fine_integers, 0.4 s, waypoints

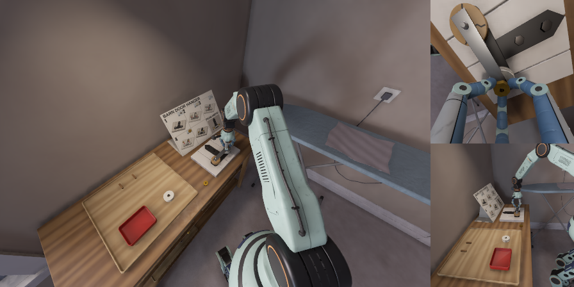R 553 -138 81, -1 -1 -100, 85 -53 0, 24, tips 0 -20 146, 16 10 147, -17 10 146. Base. Camera 43 178 790, 60 -27 -75, -42 -91 0
55318,-13842,8084,27468,15139,-187,2375,0,-2017,14617,1637,1044,14669,-1746,983,14604,0,0,0

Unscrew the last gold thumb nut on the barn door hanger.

55250,-13860,8144,25371,18510,-240,884,0,-1393,14382,644,380,14206,-838,524,14211,-68,-41,1
